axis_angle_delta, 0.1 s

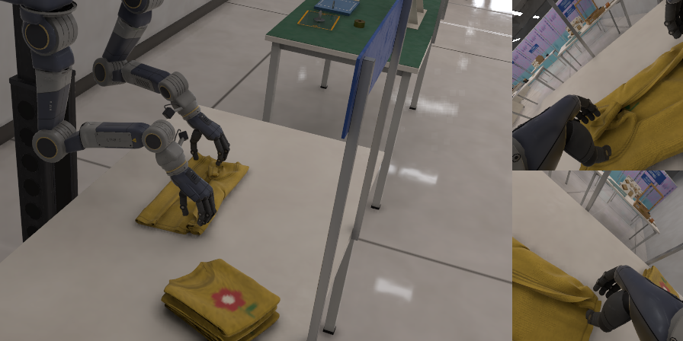R 473 -151 50, -4 0 -100, 99 10 -4, 36, tips 15 21 124, 21 73 125, 4 72 125, -13 73 121, -27 75 109. L 371 122 56, 6 0 -100, -99 -11 -6, 57, tips 15 -11 124, 21 -83 125, 4 -83 125, -13 -83 122, -28 -86 109. Base. Camera 1102 -1484 1051, -29 82 -50, 91 39 11

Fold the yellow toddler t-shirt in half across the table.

right position: 0.4 0.3 -0.4; rotation: -0.23 0.97 0.00 1.6; thumb: 0.0 -0.1 0.0; index: 0.0 0.1 0.0; middle: 0.0 0.0 0.0; ring: 0.0 0.0 0.0; little: 0.0 0.0 0.0
left position: 0.6 -0.6 -0.2; rotation: 0.07 -1.00 0.00 3.5; gripper: 5.9; thumb: 0.0 0.2 0.0; index: 0.0 -0.1 0.0; middle: 0.0 -0.1 0.0; ring: 0.0 -0.1 0.0; little: 0.0 -0.1 0.0
base: 0.0 0.0 0.0
